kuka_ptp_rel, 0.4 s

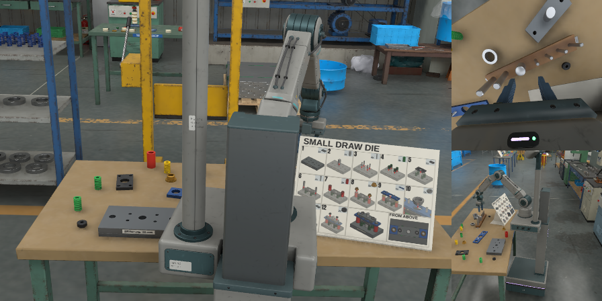R joints 11 46 1 90 -1 43 1, 627 -107 157, 3 -1 -100, -18 -98 0, 48. Torso joints 615. Base. Camera -1068 -55 809, 92 13 -37, 15 -99 3

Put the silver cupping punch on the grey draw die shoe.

PTP_REL {A1 -2.37, A2 4.68, A3 -1.53, A4 -3.00, A5 1.73, A6 -0.17, A7 6.41}
